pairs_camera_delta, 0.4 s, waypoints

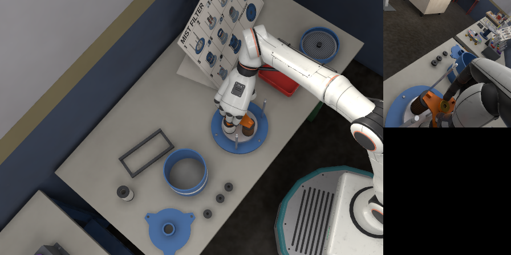R 164 -44 1391, 9 31 95, -48 84 -24, 15, tips 21 41 177, 22 92 178, 9 62 105, -14 57 94, -30 55 85. Camera 2308, -9 -31 -95

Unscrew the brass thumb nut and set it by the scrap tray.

position x=+0 y=+0 z=+0 grip=-15 thumb thumb_x=+1 thumb_y=+9 thumb_z=-2 index index_x=+2 index_y=-12 index_z=-2 middle middle_x=+0 middle_y=+0 middle_z=-3 ring ring_x=+0 ring_y=+0 ring_z=-3 little little_x=+1 little_y=+0 little_z=-3
